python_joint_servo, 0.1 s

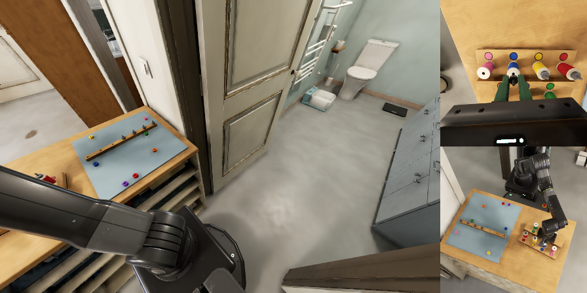R joints -39 48 51 0 82 42, 593 353 116, 0 0 -100, -4 -100 0, 16. Torso joints 396. Base. Head -45 48. Camera -113 -54 576, 47 -47 -74, -71 -71 0
arm.servo_j([-0.687, 0.832, 0.885, -0.001, 1.423, 0.730])
arm.gripper.move(0.016)
torso.move(0.396)
base.move(0.000, 0.000, 0.000)
head.move(-0.787, 0.839)

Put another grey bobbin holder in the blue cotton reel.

arm.servo_j([-0.689, 0.836, 0.886, -0.001, 1.419, 0.733])
arm.gripper.move(0.000)
